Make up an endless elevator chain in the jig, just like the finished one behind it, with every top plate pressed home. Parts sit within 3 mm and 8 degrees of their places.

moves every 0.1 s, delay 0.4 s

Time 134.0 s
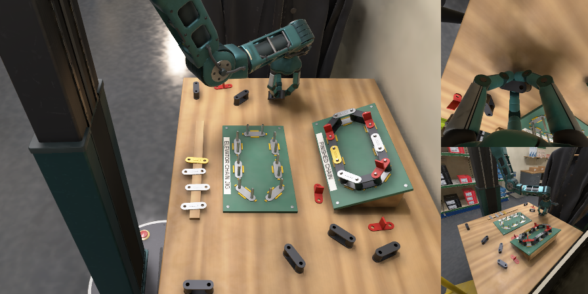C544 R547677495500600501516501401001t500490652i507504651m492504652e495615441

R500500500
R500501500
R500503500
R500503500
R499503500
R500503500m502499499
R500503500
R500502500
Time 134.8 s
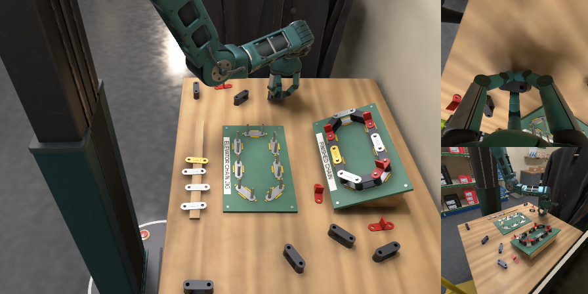C544 R547678496500600501516501401001t500490652i507504651m493504652e495615441

Ri499500500
R500501500t500499501i502501502m498501501
R500500500
Rt500499501
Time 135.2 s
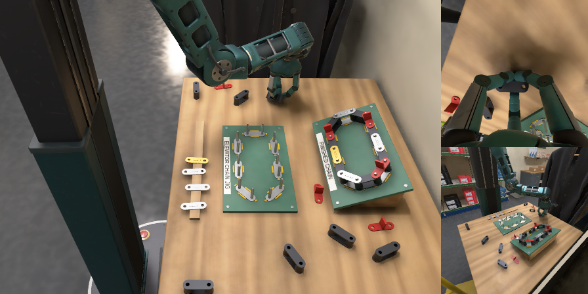C544 R547679496500600501516501401001t500491651i507504651m493504652e495615441

Rm499501500
hold
hold
hold
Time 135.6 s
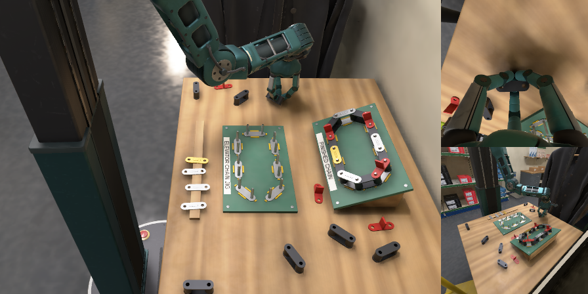C544 R547679496500600501516501401004t500490652i509505652m491505653e495615441

R500499500t500494500i505503500m495503500
R500498500t500493500
R499498499i505503500
Rt500498500
R499499499m499501500
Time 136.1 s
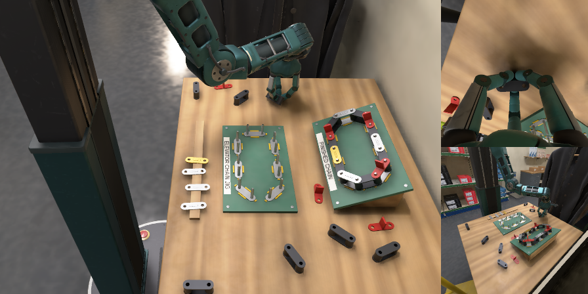C544 R547679496500600501516501401005t500489653i509505653m490505652e495615441

hold
hold
hold
Rt500495500i505503500m495503500
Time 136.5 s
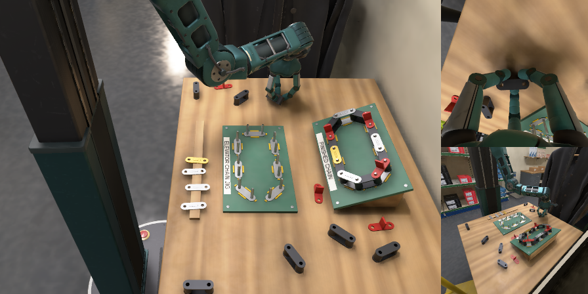C544 R546679495500600501516501401017t500483653i515508653m486508652e495615441

R499499499t500493500i506503500m494504500
R498499498
R498499498
hold
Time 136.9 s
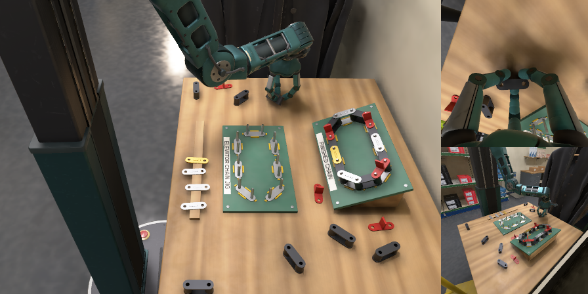C544 R546678495500600501516501401018t500482653i515509653m485509652e495615441

hold
hold
hold
hold
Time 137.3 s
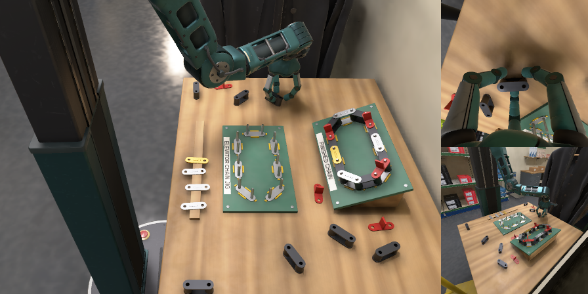C544 R546678495500600501516501401032t500476653i521512653m479512653e494616441

R499500500t500495500i505503500m496503500
R499501499t500490500i509505500m491505500
R498501497
R497501496
R497501497
R497500498
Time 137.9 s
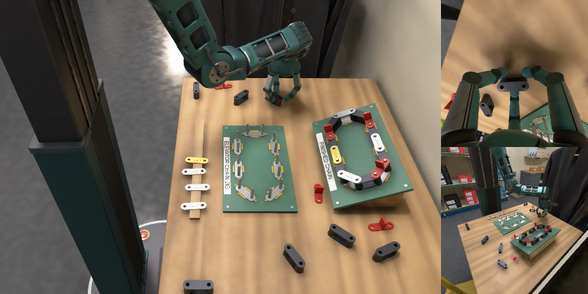C544 R546678495500600501516501401034t500475653i522513653m478513653e494616440

hold
hold
hold
hold
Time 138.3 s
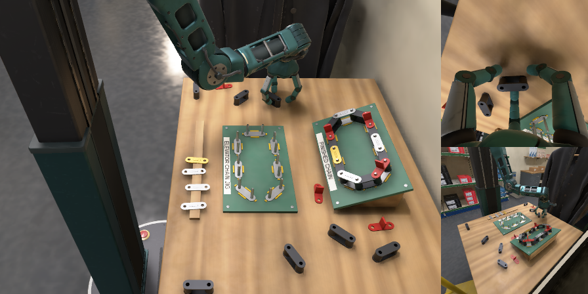C544 R545679493500600501516501401052t500466653i529517653m470517653e492616439

hold
R500501499500504500500
R500501498500507500500
R500501496500510500500
R501501494500514499500
R500501493500516499500
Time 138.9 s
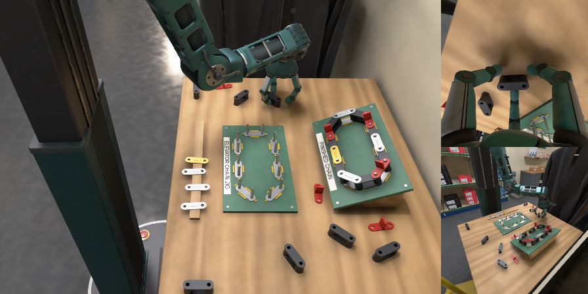C544 R544679493500600501516501401052t500466653i530517653m470517653e492617439

R500501493500517500500
R501501493500516500500
R500502494500515500500
R501501496499512500500
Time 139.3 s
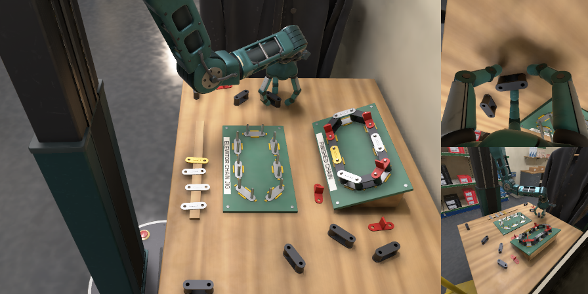C544 R544679492500600501504501400052t500466653i530517653m470517653e489618437

R501501498499508500500
R501500499500504500500
hold
hold
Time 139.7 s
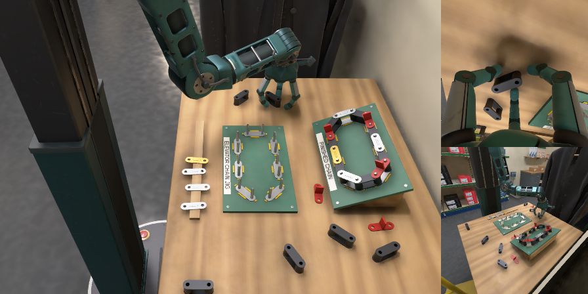C544 R544680489500600501477501403052t500466653i530517653m470517653e485619435

hold
hold
Rt500506500i495497500m505497500
R500500499t500512500i490494500m510494500
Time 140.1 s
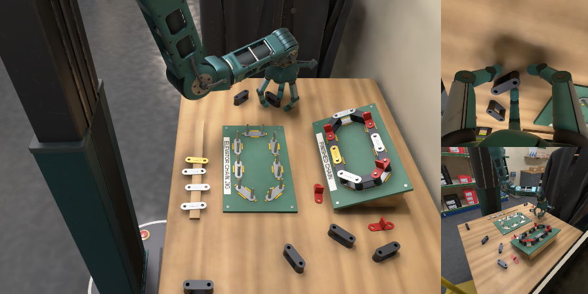C544 R545680488500600500469500405052t500466653i530517653m470517653e484619434

Rt500512500i490494500m511494500
Rt500504498i495497498m505497498
Rt500502500i498499500m502499500
Rt500503499i497498499m503498499
Rt500500501i499500501m500500501
Rt500505500i495497500m505497500
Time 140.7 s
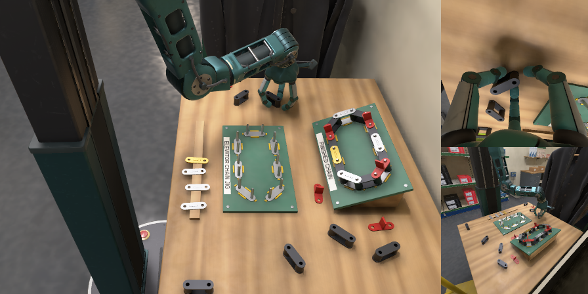C544 R545680488500600500470500405033t500476653i522513653m478513653e484619434

Rt500504501m508496501
Rt500505500i496498500m504498500
Rt500505500i496498500m505497500
Rt500503500i498499500m501499499
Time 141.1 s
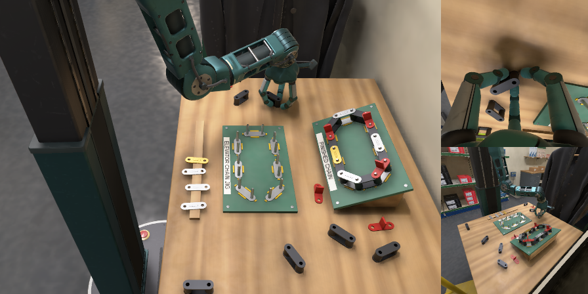C544 R545680488500600500470500405026t500479652i519511652m481511652e484619434

Rt500504498i495497497m507496497
Rt500508495i490494494m512493493
Rt500510494i487493492m515492491
Rm514492492
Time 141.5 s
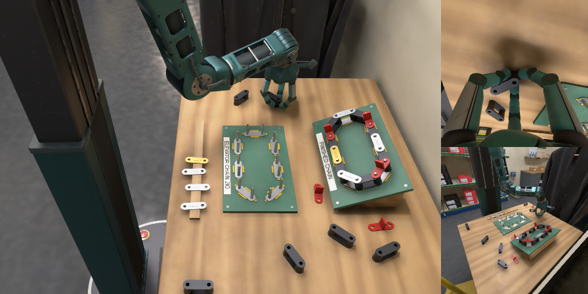C544 R545680488500600500470500405017t500483653i515508653m486508653e484619434

hold
hold
hold
hold
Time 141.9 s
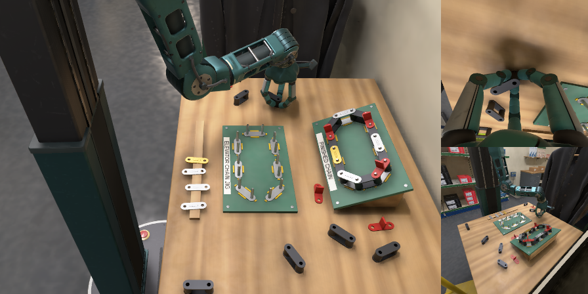C544 R545680488500600500470500405013t500485652i513508652m488507652e484619434

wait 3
R500496500
R499492500
R500486500
R500480499
R500474495
R498472489
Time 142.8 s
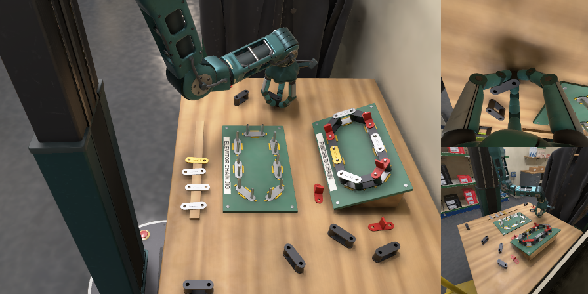C544 R545679488500600500469500405013t500485652i513507651m488507652e484619434

R496479477499499501500
R494489464
R493496457499499502500
R493498457499498502500
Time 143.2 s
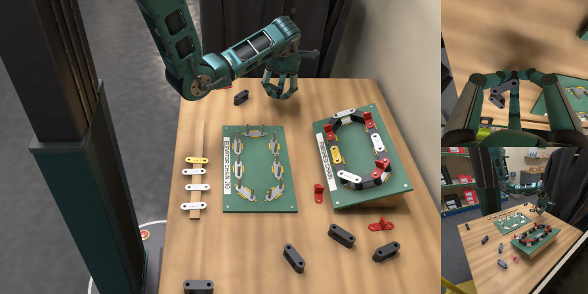C544 R544670486500600500470501405013t500485652i513507651m488507652e484619434

R493500457498498502500i489493494
R493500459498498502500
R494501463
R496502469499499501500
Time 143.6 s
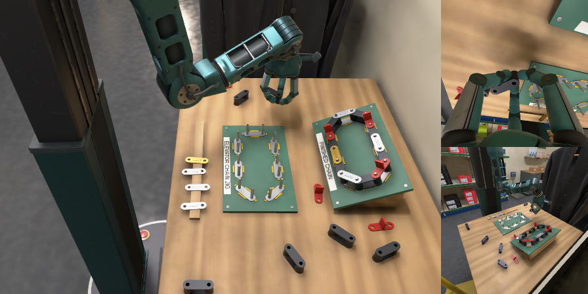C544 R542665474499600500471499404013t500485652i513507651m488507652e479621429

R497502475499499501500
R497502481
R498502488499500501500
R499503493
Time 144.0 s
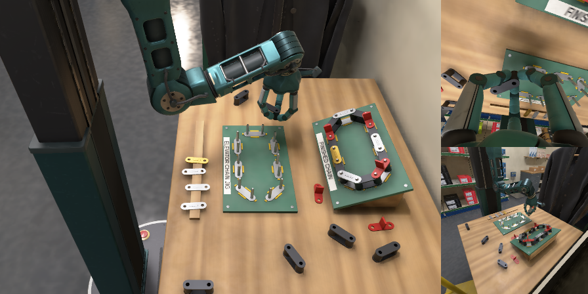C544 R538665454497600498473498404013t500485652i513507651m488507652e473622424

R500503497
R499503498
hold
hold
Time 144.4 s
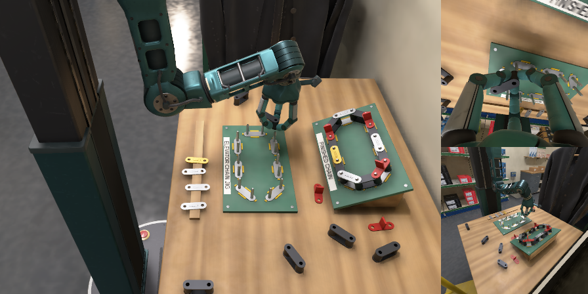C544 R537666447495600498474497403013t500485652i513507651m488507652e471622423

hold
hold
hold
Ri490493495m513491492
hold
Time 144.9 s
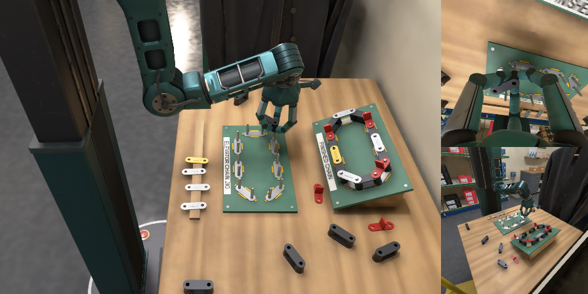C544 R537667446495600497474496403013t500485652i513507651m488507652e471622423

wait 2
R501500500
R501501499501499501500
R502502498502499502500
R502501499502499502500i490493494m513491492
R501501499502500501500
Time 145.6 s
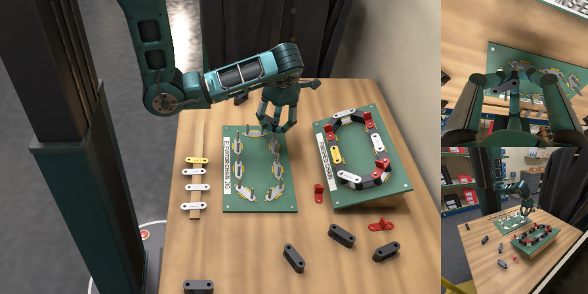C544 R537667446495600497474496403013t500485652i513508652m488507652e471622423

R500501499501500500500i490493494m513491492
R499502500i490493494m513491492
R500502501i490493494m513491492
R500502500i490493495m513491492
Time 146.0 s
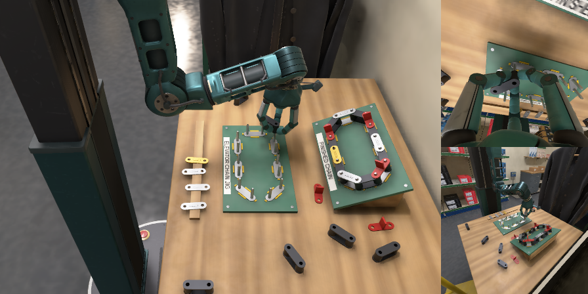C544 R537668446493600499475498403013t500485652i513508652m488507652e472622423

R501503500i490493495m513491492
R500503500i490493495m513491492
R500503500i490492494m513491492
R500502500i490492494m513491492
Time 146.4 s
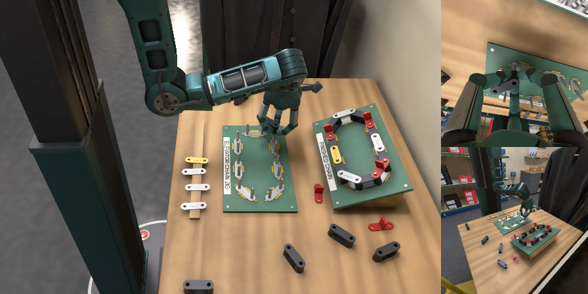C544 R537669446493600500475498403013t500485652i513508651m488507652e472622423

R500501500i490492494m513491492
Ri490492494m513491492
Ri490492494m513491492
Ri490492494m513491492
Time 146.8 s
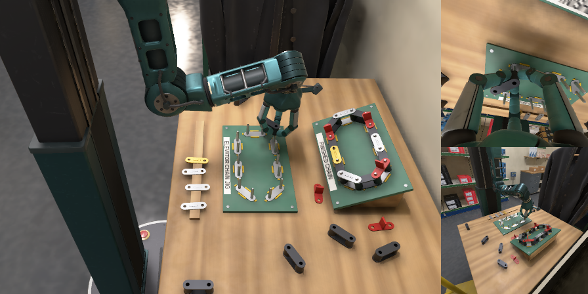C544 R537670446493600500475498403013t500485652i513508652m488507652e472622423

Ri490492494m513491492
Ri490492494m513491492
R500500500i490492494m513491492
R499502500i490492494m513491492
R499503500i490492494m513491492
R499504500499501500500i490492494m513491492
R499504500i490492494m513490492
R499505500i490492494m513490492
